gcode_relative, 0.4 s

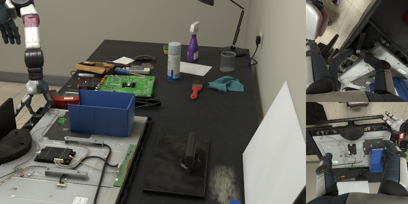R 490 -39 1207, 0 0 -100, 0 100 0, 126, tips 0 -75 145, 23 74 147, 0 74 147, -23 74 147. L 479 218 830, 7 -15 -99, 85 53 -2, 16, tips 0 17 144, 23 -99 133, 0 -17 147, -23 -103 129. Camera 1206 -1347 1669, -14 89 -43, 99 16 2

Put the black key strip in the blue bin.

T2 G91 G1 X-0.9 Y-0.2 Z-2.6 A0.0 B0.0 C0.0 S7.4
T2 M100 (thumb) 0.0 -7.1 -0.5
T2 M100 (middle) 0.0 5.2 0.0
